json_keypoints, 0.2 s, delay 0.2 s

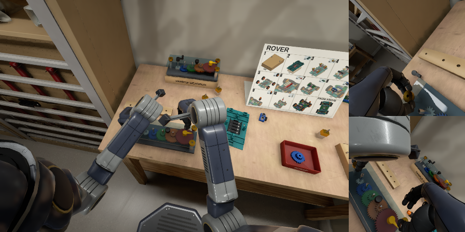R 440 47 164, 0 0 -100, 91 42 0, 29, tips 15 25 124, 24 69 125, 6 69 125, -10 40 66, -21 39 60. L 436 257 81, 0 0 -100, -34 -94 0, 19, tips 15 -30 124, 24 -65 124, 6 -64 125, -10 -40 62, -21 -40 56. Base. Head 12 55. Camera 104 16 685, 56 12 -82, 21 -98 0
{"right": {"points": [440.0, 47.3, 284.0, 417.6, 36.9, 164.0, 462.3, 57.7, 163.9], "thumb": [15.3, 24.7, 124.1], "index": [23.5, 69.0, 124.8], "middle": [5.8, 69.0, 124.8], "ring": [-9.5, 40.4, 66.2], "little": [-21.1, 38.9, 59.6]}, "left": {"points": [436.6, 257.2, 201.1, 429.7, 238.8, 81.2, 443.1, 275.5, 81.1], "thumb": [15.5, -30.3, 123.6], "index": [23.6, -64.6, 124.5], "middle": [6.3, -64.3, 124.6], "ring": [-9.7, -40.3, 62.3], "little": [-20.9, -40.0, 56.3]}, "base": [0.0, 0.0, 0.000], "head": [0.209, 0.961]}

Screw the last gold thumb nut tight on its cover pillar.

{"right": {"points": [439.7, 47.3, 284.1, 417.3, 36.9, 164.1, 461.9, 57.6, 164.1], "thumb": [15.5, 23.9, 124.1], "index": [23.5, 69.1, 124.8], "middle": [5.8, 69.1, 124.8], "ring": [-9.6, 40.5, 66.2], "little": [-21.5, 38.8, 59.6]}, "left": {"points": [436.9, 257.0, 200.3, 428.4, 250.3, 80.4, 443.9, 263.7, 80.3], "thumb": [16.8, -44.2, 119.4], "index": [22.6, -59.6, 123.5], "middle": [6.3, -57.3, 122.6], "ring": [-9.7, -40.3, 58.4], "little": [-20.9, -40.3, 53.1]}, "base": [0.1, 0.0, 0.000], "head": [0.208, 0.959]}
